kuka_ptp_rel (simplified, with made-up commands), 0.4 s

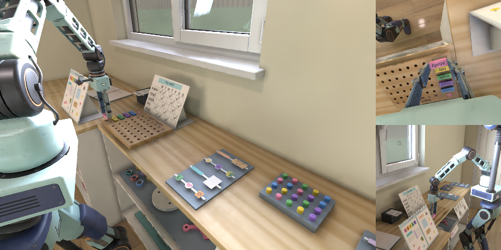R joints -84 55 -15 80 17 47 45, 191 566 841, 0 0 -100, -31 95 0, 53. Torso joints 380. Base. Camera 204 -481 1281, 33 82 -48, 92 -38 -2

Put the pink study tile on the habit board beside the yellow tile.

PTP_REL {A1 -0.10, A2 1.89, A3 0.26, A4 -1.29, A5 0.19, A6 -0.63, A7 0.67}
GRIP(43.7)
